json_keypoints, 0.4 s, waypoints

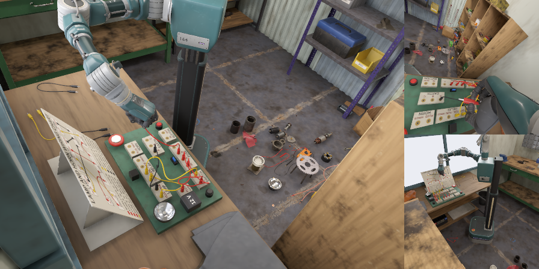R 547 -49 1043, -4 -2 -100, -22 97 -1, 0, tips 17 35 106, 19 56 108, 6 45 63, -10 42 56, -22 42 51. Base. Camera 1211 182 1791, -67 -3 -74, -19 97 14
{"arm": {"points": [551.5, -47.2, 1162.6, 549.4, -59.0, 1042.7, 544.9, -39.2, 1042.6], "thumb": [17.4, 34.9, 106.0], "index": [18.9, 56.1, 107.9], "middle": [6.4, 44.5, 63.1], "ring": [-10.5, 42.2, 56.1], "little": [-21.9, 41.5, 51.3]}, "base": [0.0, 0.0, 0.000]}

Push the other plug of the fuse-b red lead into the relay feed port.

{"arm": {"points": [537.2, -51.2, 1103.4, 584.1, -59.8, 992.8, 582.5, -39.3, 992.4], "thumb": [18.3, 43.9, 101.6], "index": [20.4, 47.4, 103.0], "middle": [6.4, 44.6, 63.1], "ring": [-10.7, 42.5, 55.8], "little": [-21.1, 40.6, 51.9]}, "base": [0.1, 0.0, 0.000]}
